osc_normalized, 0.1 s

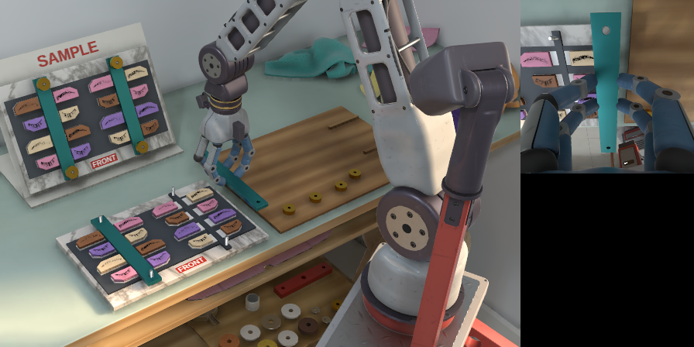R 722 -113 87, 0 -1 -100, -43 -91 1, 21, tips 18 -18 145, 18 19 145, -18 19 146, -18 -19 146. Base. Camera 94 1056 1051, 34 -73 -59, -89 -46 5

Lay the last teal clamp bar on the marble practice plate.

[0.038, 0.109, -0.037, 0.000, 0.000, 0.000, 0.90, 0.000, 0.000, 0.000, 0.000, 0.000, 0.000, 0.000, 0.000, 0.000, 0.000, 0.000, 0.000, 0.000, 0.000, 0.000]
